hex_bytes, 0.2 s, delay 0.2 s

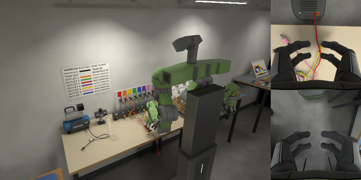R 816 787 1271, 0 100 0, -41 0 91, 25, tips 18 -21 131, 18 21 130, -18 21 131, -18 -21 131. L 127 923 1233, 1 100 0, -88 1 -48, 26, tips 18 21 131, 18 -21 131, -18 -20 131, -18 20 131. Base. Camera 982, -1 39 92, 100 3 0

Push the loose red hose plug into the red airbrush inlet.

800800800800800800CCF8008008008008008008008008008008008008B380C8E27DA66A73AE608007E380B80081780B80080A80B8007F780C800800800
